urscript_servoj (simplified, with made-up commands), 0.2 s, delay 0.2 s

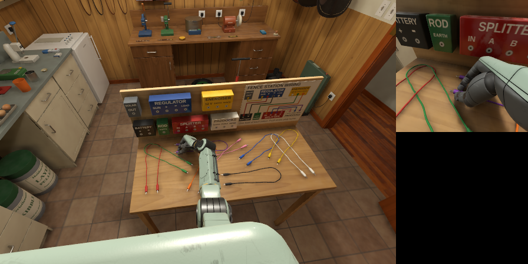R joints -84 32 49 39 -48 -10, 6 707 18, -54 3 -84, 4 100 0, 0, tips 21 42 149, 22 67 150, 8 52 80, -13 49 72. Torso joints 755. Base. Head 83 48. Camera 39 78 874, 8 66 -74, 99 -12 0
servoj([-1.4652, 0.5632, 0.8613, 0.6840, -0.8392, -0.1785])
rq_move(255)
set_thumb([0.021, 0.042, 0.149])
set_index([0.022, 0.067, 0.150])
set_middle([0.008, 0.052, 0.080])
set_ring([-0.013, 0.049, 0.072])
set_torso([0.755])
set_base([0.000, 0.000, 0.0000])
set_head([1.4516, 0.8385])

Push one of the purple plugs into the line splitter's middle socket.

servoj([-1.4656, 0.5520, 0.9139, 0.6615, -0.8698, -0.1458])
set_thumb([0.021, 0.050, 0.147])
set_index([0.023, 0.060, 0.148])
set_middle([0.008, 0.053, 0.078])
set_ring([-0.013, 0.051, 0.070])
set_base([0.000, 0.000, -0.0004])
